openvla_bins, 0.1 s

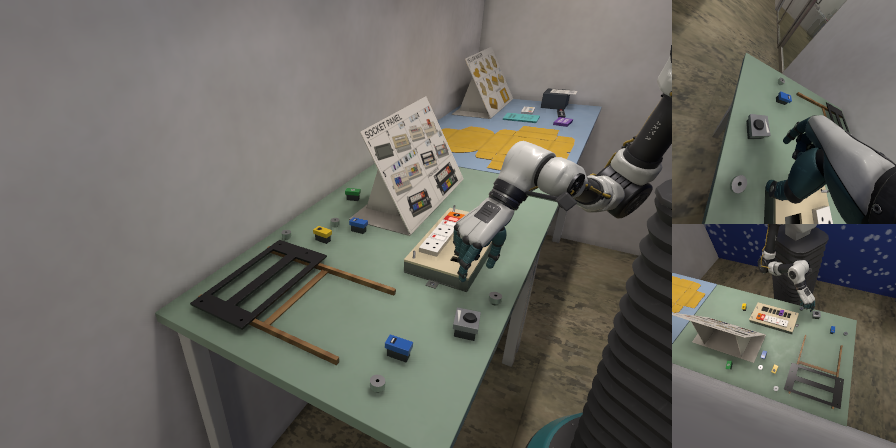R 278 89 862, 1 84 54, -85 29 -44, 41, tips 15 9 124, 15 85 125, 6 43 74, -10 40 66, -21 39 60. Base. Camera 599, -4 -87 -48

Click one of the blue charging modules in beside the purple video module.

121 131 125 123 140 131 109 128 128 128 128 128 128 128 128 128 128 128 128 128 128 128 128 128 128
